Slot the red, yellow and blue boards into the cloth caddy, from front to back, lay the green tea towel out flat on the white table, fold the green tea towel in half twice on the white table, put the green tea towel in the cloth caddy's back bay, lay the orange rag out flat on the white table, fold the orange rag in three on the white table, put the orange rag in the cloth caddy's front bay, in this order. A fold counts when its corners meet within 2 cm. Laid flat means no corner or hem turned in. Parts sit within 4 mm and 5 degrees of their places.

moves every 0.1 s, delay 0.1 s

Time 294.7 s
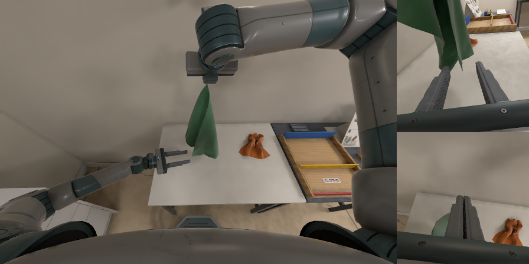C552 R509568367498571571600500503002e593519335 L489670340592524530531500405050e368622266 E500552

L525505507
L519504505
L512501502
hold
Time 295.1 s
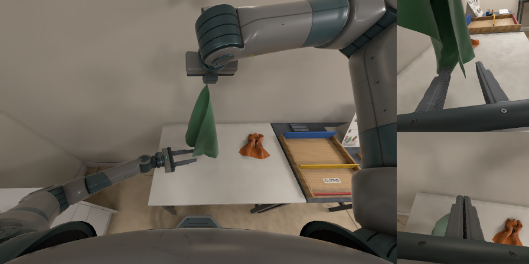C552 R509568367498571571600500503002e593519335 L497672343592524531532500405050e374625271 E500552

hold
hold
hold
L501499499500500500460
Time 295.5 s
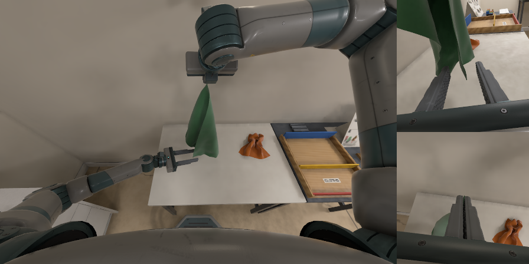C552 R509568367498571571600500503002e593519335 L498672343592524531532500405050e375625272 E500552

L501499499500500500460
L501499499500500500470
hold
hold
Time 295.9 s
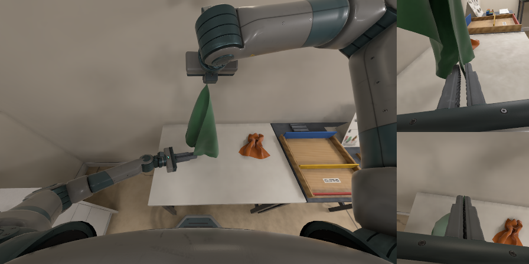C552 R509568367498571571600500503002e593519335 L498672343592524531532500405002e375625272 E500552

hold
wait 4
R502500498499501500500 L498498500500500501500
R504502499498503501500 L496497501499500502500
R507506499497506501500 L490494503499501504500
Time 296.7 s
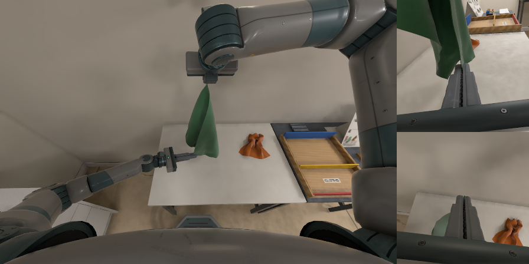C552 R509568367498571570600500502002e593519335 L498672343592525531532500405002e375625272 E500552

R511510500496509502500 L485491505498502507500
R516514500494512502500e502499499 L478488508498503510500
R520518500492515502500e503493497 L472485510497503512500
R523520499490517503500 L468483510497504514500
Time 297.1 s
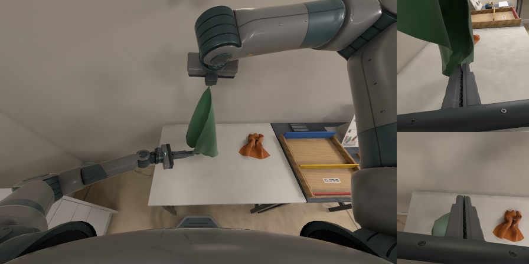C552 R512571367504575566600502492002e593520335 L493669345590532529530500405002e370617278 E500552

R524520498489519503500e505501499 L466482510496504515500e479424547
R524521499489519503500e504501499 L466481510496504515500
R523521500489520503500e504497498 L466481511496504516500
R523522499489520503500 L465481510496504516500
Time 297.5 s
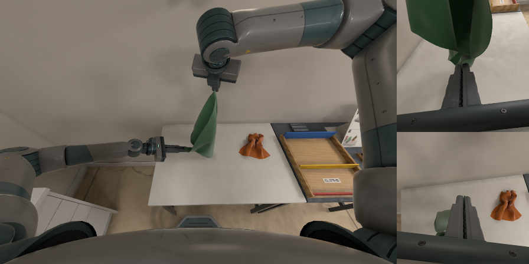C552 R519578368514582555596503472002e595519334 L483664349585546524526501404002e362595291 E500552

R523522498489520503500 L465480510495504516500
R523523497490519503500 L466477511495504516500
R522523497490519504500e508515502 L468475513496504516500
R522523498493520504500 L471474512496505518500
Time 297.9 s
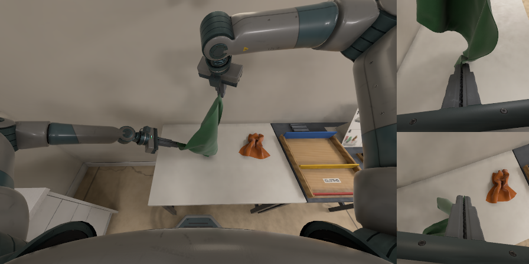C552 R526586368521588541588501452002e596520334 L472658352577561518522500403002e360571301 E500552

R522523499495521504500e504511501 L474473511497505520500e515431524
R523524499497522504500e509517501 L476471509497505521500e516436520
R524525499497522504500 L478468509497505521500e514446514
R524527499497522504500 L478466510498505522500e511458509
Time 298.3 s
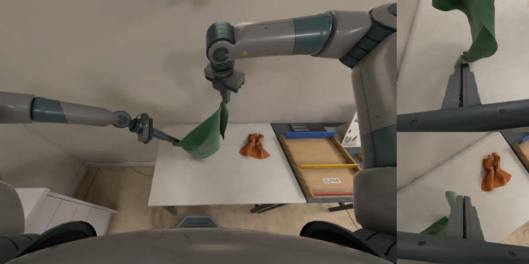C552 R533594368526592531575501433002e599524334 L463649356564575512518501402002e363550307 E500552

R524529499498521503500 L479464510498505522500e509469506
R523528499498522503500 L480463511498505522500e509477506
R523528499498522503500 L480463512498504522500e512479508
R523527499498522504500 L479463512498504521500e514483510
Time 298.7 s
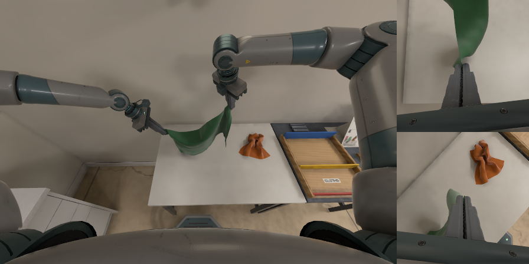C552 R540603368528593521557502418002e603531334 L455638359546588507512502401002e365538309 E500552

R524527499498522504500 L479464512498505521500
R524526499498521504500 L479464510497505521500
R522525498498520503500 L480465509497505520500
R519522499498518503500 L482468507498504518500
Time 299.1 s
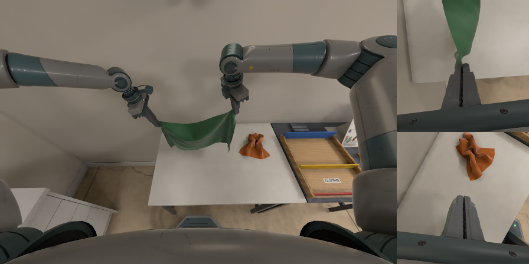C552 R547611368528595512536501407002e608537333 L448627363525597503507501400002e369530311 E500552

R515518500498516503500 L484473506498503515500
R511513501499512502500 L488480504499503511500
R507508501500508501500 L491486503499502508500
R504504500 L495492501
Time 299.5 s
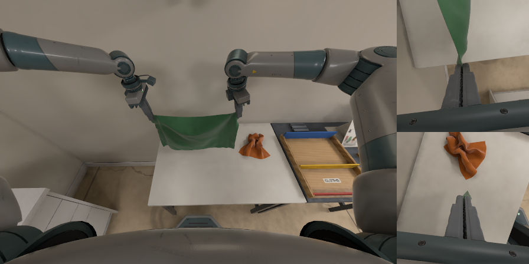C552 R552617368527596505520500402002e611542332 L443619365510599501504500400002e374522314 E500552

R502501499500502500500
hold
hold
hold
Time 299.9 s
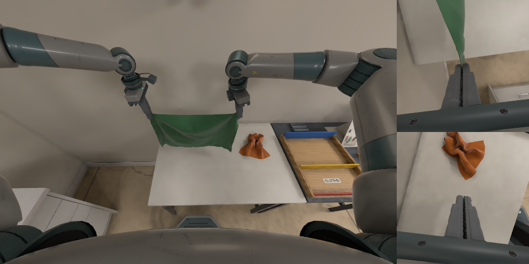C552 R552618369527596505517500401002e612543332 L442618366507600500503500400002e376520314 E500552

hold
B495502500
R500499499 B483508500
B468514500
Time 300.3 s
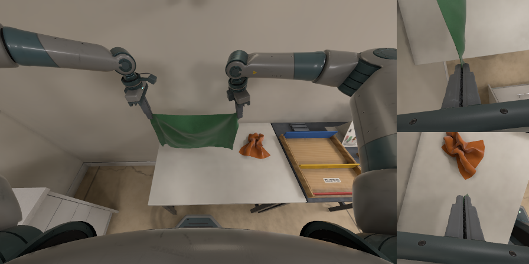C552 R552619368527596504517500401002e611543331 L442618365507600500503500400002e375520314 E500552

L497496492 B457519500
B453521501
B454521501
B462517500
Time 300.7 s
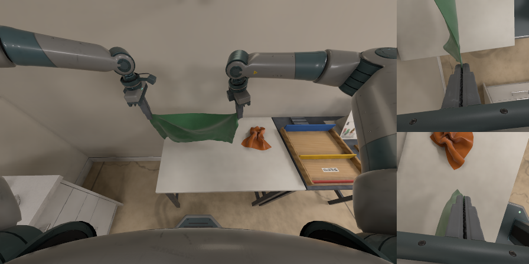C552 R552617368527596505517501401002e613543335 L442617365507600501503501400002e376520317 E500552

B475511500
R504505508499501501500 B490504500
hold
hold
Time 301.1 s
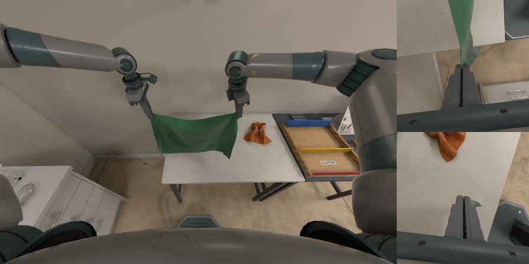C552 R553618370528596505517500401002e612543334 L443618367508600500503500400002e377521317 E500552

hold
hold
hold
R499497496
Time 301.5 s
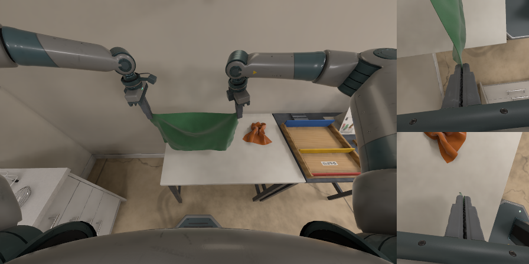C552 R552618368527596505517500401002e611543331 L442618365507600500503500400002e375520314 E500552

hold
hold
hold
hold
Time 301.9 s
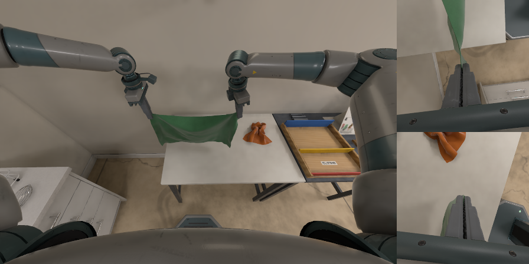C552 R552618369527596504516500401002e612543332 L442618366507600500503500400002e376521315 E500552

hold
hold
hold
hold
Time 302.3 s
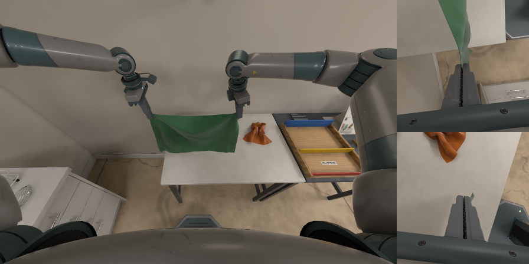C552 R552618369527596505517500401002e612543332 L442618366507600500503500400002e376520315 E500552

hold
hold
hold
hold
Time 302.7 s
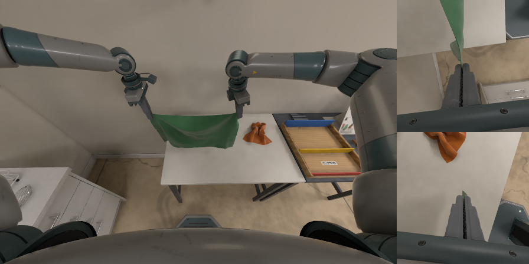C552 R552618369527596504517500401002e612543331 L442618366507600500503500400002e376521314 E500552

hold
hold
hold
hold
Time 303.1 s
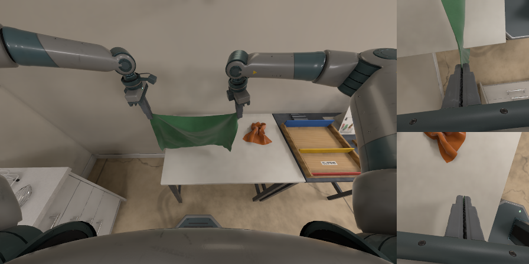C552 R552618369527596505517500401002e612543332 L442618366507600500503500400002e376520315 E500552

hold
hold
hold
hold
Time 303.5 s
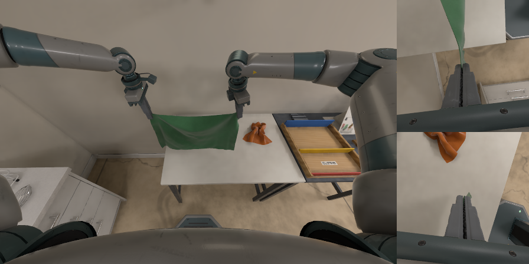C552 R552618369527596504517500401002e612543331 L442618366507600500503500400002e376520314 E500552

hold
hold
hold
hold
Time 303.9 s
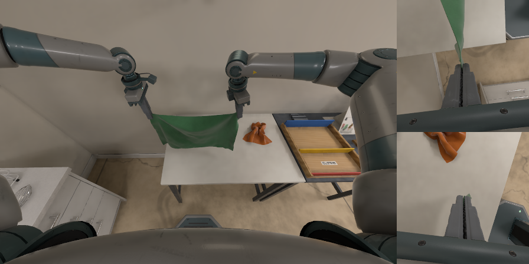C552 R552618369527596505517500401002e612543332 L442618366507600500503500400002e376520314 E500552

hold
hold
hold
hold
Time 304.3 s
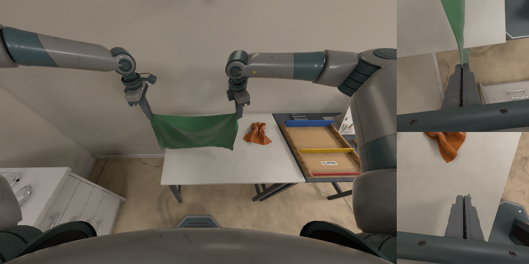C552 R552618369527596505517500401002e612543332 L442618366507600500503500400002e376520314 E500552

hold
hold
hold
hold
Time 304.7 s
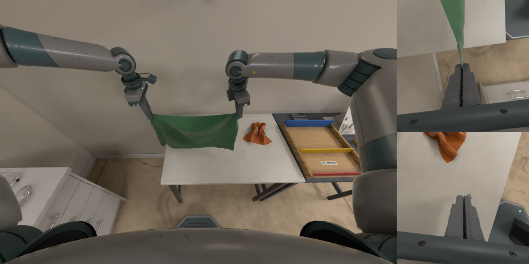C552 R552618369527596505517500401002e612543331 L442618366507600500503500400002e376520314 E500552

hold
hold
hold
hold
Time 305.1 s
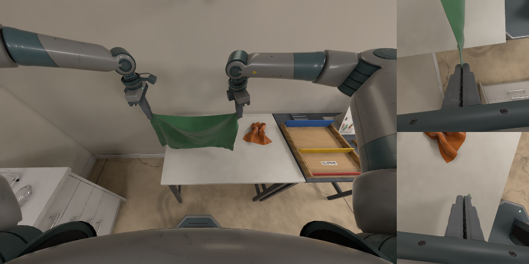C552 R552618369527596505517500401002e612543332 L442618366507600500503500400002e376520314 E500552

hold
hold
hold
hold
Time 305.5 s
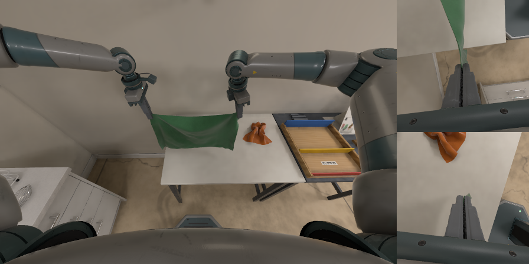C552 R552618369527596505517500401002e612543331 L442618366507600500503500400002e376520314 E500552

hold
hold
hold
hold
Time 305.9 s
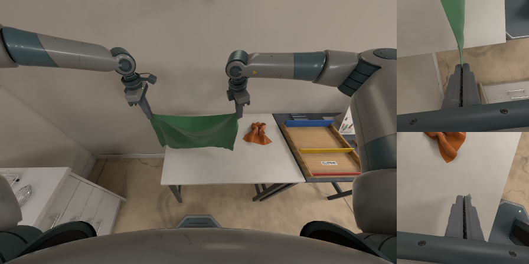C552 R552618369527596505517500401002e612543332 L442618366507600500503500400002e376520314 E500552

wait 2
R501500499 L501500499
R501502499 L500501499
R501504500500500499500 L499504500500500501500
R501506501 L498507501
R501509502501500498500 L497511502500500502500
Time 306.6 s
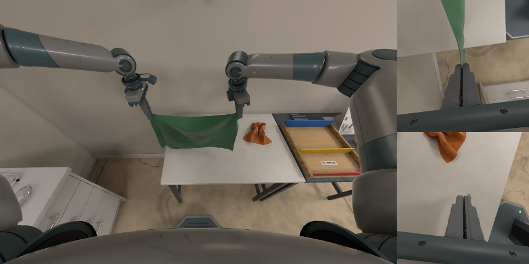C552 R552619369527596504517500401002e612543332 L442619366507600500503500400002e376521315 E500552

R502512503501500498500 L496513504500500503500
R502515505501500497500 L495515505
R503517506501500497500 L495516505501501503500
R503517506501500497500 L495516505501501503500
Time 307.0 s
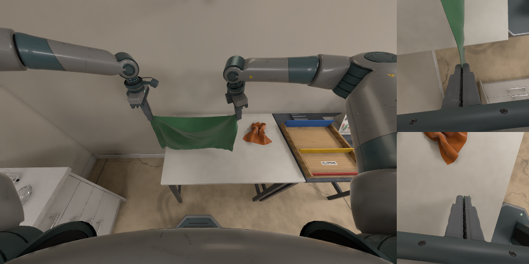C552 R553623371530595505517500401002e610545332 L441623368504600500503500400002e377523317 E500552

R502516505501500497500 L495515506501501503500e506513509
R502513504 L496513505500500503500e505516508
R501511503500500498500 L497511504
R501509502 L498508502
